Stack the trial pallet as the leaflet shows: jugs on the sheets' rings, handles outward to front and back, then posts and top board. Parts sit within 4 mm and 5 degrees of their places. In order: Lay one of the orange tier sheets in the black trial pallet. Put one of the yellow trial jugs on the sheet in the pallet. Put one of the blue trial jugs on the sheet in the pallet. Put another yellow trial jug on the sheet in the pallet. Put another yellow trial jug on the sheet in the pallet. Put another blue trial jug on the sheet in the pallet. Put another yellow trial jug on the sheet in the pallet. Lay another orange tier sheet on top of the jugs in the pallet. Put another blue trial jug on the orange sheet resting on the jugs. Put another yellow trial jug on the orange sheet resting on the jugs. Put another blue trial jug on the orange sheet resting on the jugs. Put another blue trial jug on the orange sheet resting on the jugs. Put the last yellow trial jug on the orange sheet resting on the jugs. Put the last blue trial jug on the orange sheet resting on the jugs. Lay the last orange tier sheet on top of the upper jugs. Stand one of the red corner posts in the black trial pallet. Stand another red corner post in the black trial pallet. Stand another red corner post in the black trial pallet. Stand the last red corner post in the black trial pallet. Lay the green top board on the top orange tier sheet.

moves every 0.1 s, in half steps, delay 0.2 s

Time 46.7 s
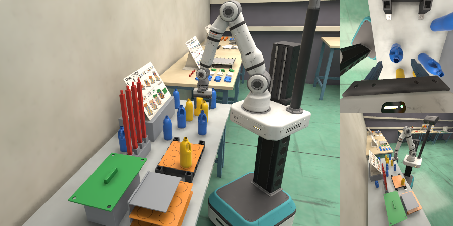C525 R541671617500600500403500525080e573526601

R500518500500516500500
R500526500500520500500
R500538500500518500500
R500550500500512500500
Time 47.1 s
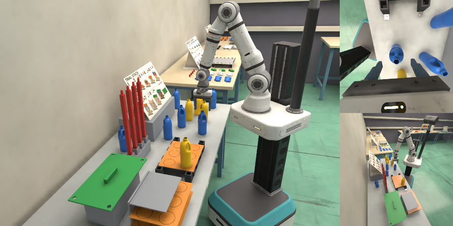C525 R541673617500600500406500533080e571527602

R500558500500506500500
R502560500
R502554500
R500544500
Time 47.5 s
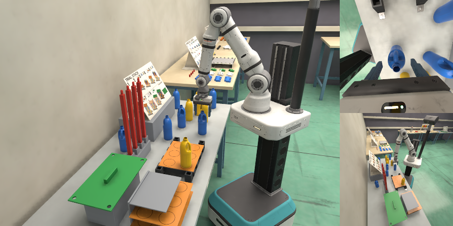C525 R541686617500600500408500540080e558536608

R500532500
R498520500
R498510500
hold
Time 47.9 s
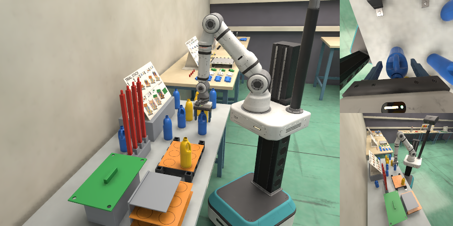C525 R541693617500600500408500540080e552541611

hold
R502498500500500500496
hold
R500500500500500500496
R500500500500500500496
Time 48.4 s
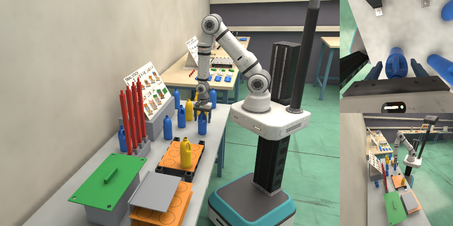C525 R541693617500600500408500540076e551542611

hold
R500500500500500500496
hold
R500500500500500500496
